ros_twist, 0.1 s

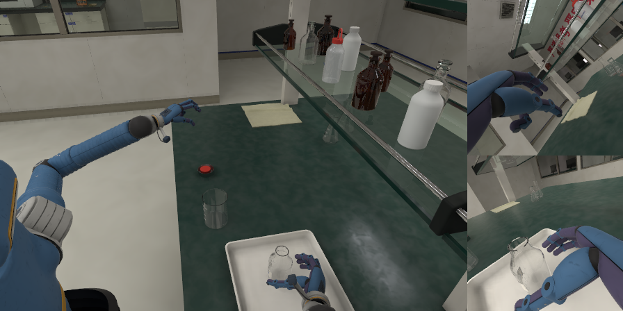R 697 71 81, -39 75 -53, 88 47 0, 104, tips 15 -18 141, 23 101 142, 6 102 142, -10 102 137. L 496 747 230, 62 44 -65, -53 -37 -76, 49, tips 24 -39 144, 24 -103 142, 6 -104 142, -9 -23 72. Camera 447 -427 846, 16 81 -56, 98 -20 0

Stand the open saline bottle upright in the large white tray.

right_twist: {linear: {x: 0.063, y: -0.105, z: 0.153}, angular: {x: 0.00, y: 0.00, z: 0.00}}
right_gripper: {position: 0.105}
right_thumb: {thumb_x: 0.000, thumb_y: 0.000, thumb_z: 0.000}
right_index: {index_x: 0.000, index_y: 0.000, index_z: 0.000}
right_middle: {middle_x: 0.000, middle_y: 0.000, middle_z: 0.000}
right_ring: {ring_x: 0.000, ring_y: 0.000, ring_z: 0.000}
left_twist: {linear: {x: 0.000, y: 0.000, z: 0.000}, angular: {x: 0.00, y: 0.00, z: 0.00}}
left_gripper: {position: 0.049}
left_thumb: {thumb_x: 0.000, thumb_y: 0.000, thumb_z: 0.000}
left_index: {index_x: 0.000, index_y: 0.000, index_z: 0.000}
left_middle: {middle_x: 0.000, middle_y: 0.000, middle_z: 0.000}
left_ring: {ring_x: 0.000, ring_y: 0.000, ring_z: 0.000}
